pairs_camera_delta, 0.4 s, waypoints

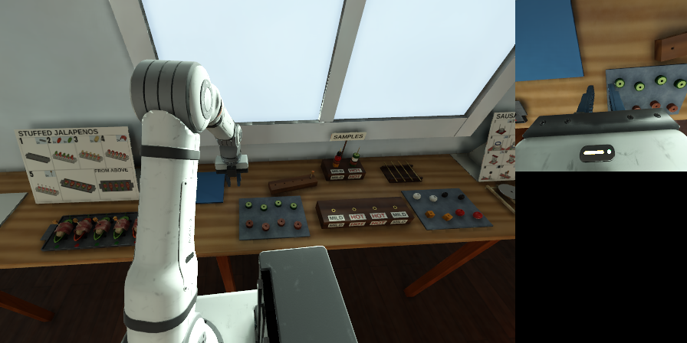R -91 43 860, 0 71 71, 100 -5 5, 26. Base. Head -96 45. Camera 1573, 0 -71 -71

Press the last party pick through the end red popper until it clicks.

position x=+140 y=-34 z=+31 rotation rx=+0.2 ry=+0.3 rz=-0.3 | base forward=+0 left=+0 turn_left=+0.0
